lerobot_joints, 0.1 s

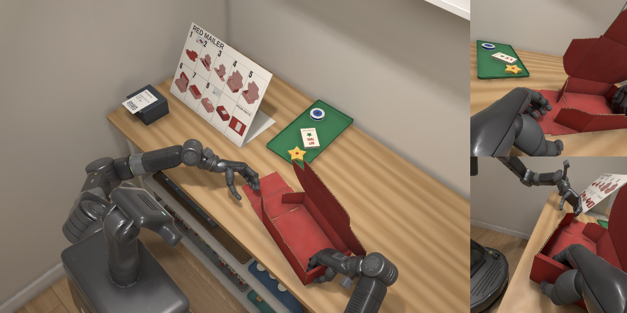R joints 63 39 -35 77 103 -101 -45, 489 -216 823, -37 14 -92, 13 99 9, 4, tips 15 38 123, 21 57 125, 4 57 124, -12 55 121, -27 75 109. L joints 48 50 -37 106 85 -45 42, 532 121 854, -12 -81 -57, -99 14 0, 55, tips 15 -12 125, 21 -82 126, 4 -81 126, -13 -81 122, -27 -83 109. Torso joints 179. Base. Camera -24 -469 2045, 41 48 -78, 75 -66 -1
{"right_j1.pos": 62.6, "right_j2.pos": 39.1, "right_j3.pos": -35.2, "right_j4.pos": 76.8, "right_j5.pos": 102.7, "right_j6.pos": -101.5, "right_j7.pos": -44.6, "right_grip.pos": 4, "right_thumb_x.pos": 15.3, "right_thumb_y.pos": 38.0, "right_thumb_z.pos": 123.5, "right_index_x.pos": 21.1, "right_index_y.pos": 57.4, "right_index_z.pos": 125.4, "right_middle_x.pos": 4.1, "right_middle_y.pos": 57.0, "right_middle_z.pos": 124.3, "right_ring_x.pos": -12.4, "right_ring_y.pos": 54.9, "right_ring_z.pos": 120.8, "right_little_x.pos": -27.3, "right_little_y.pos": 75.4, "right_little_z.pos": 109.5, "left_j1.pos": 47.5, "left_j2.pos": 50.2, "left_j3.pos": -37.3, "left_j4.pos": 106.1, "left_j5.pos": 85.0, "left_j6.pos": -45.5, "left_j7.pos": 42.1, "left_grip.pos": 57, "left_thumb_x.pos": 15.2, "left_thumb_y.pos": -11.8, "left_thumb_z.pos": 124.6, "left_index_x.pos": 20.8, "left_index_y.pos": -81.6, "left_index_z.pos": 125.5, "left_middle_x.pos": 3.9, "left_middle_y.pos": -81.1, "left_middle_z.pos": 125.6, "left_ring_x.pos": -12.6, "left_ring_y.pos": -81.3, "left_ring_z.pos": 121.6, "left_little_x.pos": -27.1, "left_little_y.pos": -82.8, "left_little_z.pos": 109.3, "t1.pos": 178.7, "forward.pos": 0.0, "left.pos": 0.0, "turn_left.pos": 0.0}

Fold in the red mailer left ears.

{"right_j1.pos": 62.4, "right_j2.pos": 38.7, "right_j3.pos": -35.6, "right_j4.pos": 75.5, "right_j5.pos": 103.2, "right_j6.pos": -102.1, "right_j7.pos": -44.5, "right_grip.pos": 0, "right_thumb_x.pos": 14.4, "right_thumb_y.pos": 56.7, "right_thumb_z.pos": 115.5, "right_index_x.pos": 20.0, "right_index_y.pos": 41.1, "right_index_z.pos": 118.6, "right_middle_x.pos": 4.3, "right_middle_y.pos": 54.5, "right_middle_z.pos": 123.4, "right_ring_x.pos": -12.2, "right_ring_y.pos": 53.3, "right_ring_z.pos": 120.1, "right_little_x.pos": -27.1, "right_little_y.pos": 75.3, "right_little_z.pos": 109.5, "left_j1.pos": 49.5, "left_j2.pos": 47.0, "left_j3.pos": -38.6, "left_j4.pos": 103.3, "left_j5.pos": 85.1, "left_j6.pos": -46.7, "left_j7.pos": 40.3, "left_grip.pos": 50, "left_thumb_x.pos": 15.2, "left_thumb_y.pos": -15.8, "left_thumb_z.pos": 124.6, "left_index_x.pos": 20.8, "left_index_y.pos": -76.6, "left_index_z.pos": 125.5, "left_middle_x.pos": 3.9, "left_middle_y.pos": -76.1, "left_middle_z.pos": 125.6, "left_ring_x.pos": -12.6, "left_ring_y.pos": -76.3, "left_ring_z.pos": 121.6, "left_little_x.pos": -27.1, "left_little_y.pos": -78.8, "left_little_z.pos": 109.3, "t1.pos": 178.5, "forward.pos": 0.0, "left.pos": 0.0, "turn_left.pos": 0.0}
